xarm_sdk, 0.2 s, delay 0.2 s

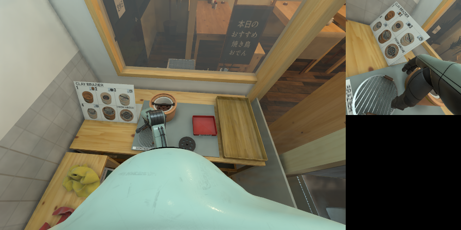R 523 103 149, 0 0 -100, 92 40 0, 94, tips 20 1 149, 30 113 150, 8 115 150, -13 49 80. Camera 100 -7 876, 55 -6 -84, -10 -99 0
arm.set_servo_cartesian([523.5, 102.8, 149.1, 179.9, 0.3, 113.5])
arm.set_gripper_position(694)
arm.move_thumb(19.7, 1.3, 149.0)
arm.move_index(30.4, 113.4, 150.0)
arm.move_middle(7.7, 115.5, 149.8)
arm.move_ring(-13.3, 48.5, 79.8)

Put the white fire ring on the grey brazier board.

arm.set_servo_cartesian([591.1, 61.1, 187.1, 180.0, 0.6, 97.4])
arm.set_gripper_position(472)
arm.move_thumb(19.7, 16.6, 149.1)
arm.move_index(30.4, 97.1, 150.2)
arm.move_middle(7.7, 98.0, 149.9)
arm.move_ring(-13.2, 48.5, 79.7)
